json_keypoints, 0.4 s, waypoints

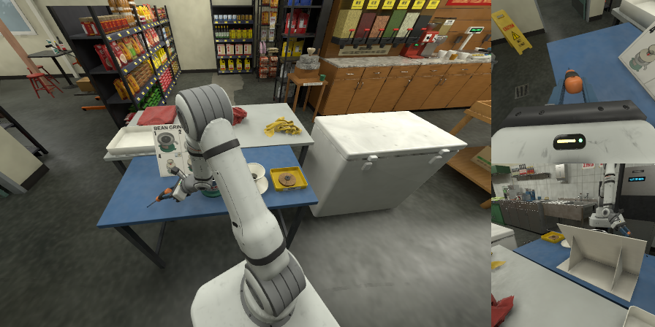R 578 195 933, 50 68 -54, 80 -59 1, 32. Camera -3 110 1558, 64 -35 -68, -48 -88 0
{"arm": {"points": [517.4, 113.7, 997.7, 557.1, 210.1, 933.0, 598.6, 179.5, 933.3]}}

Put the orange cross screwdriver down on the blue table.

{"arm": {"points": [511.8, 116.0, 970.7, 555.3, 210.4, 907.0, 589.9, 184.9, 907.3]}}
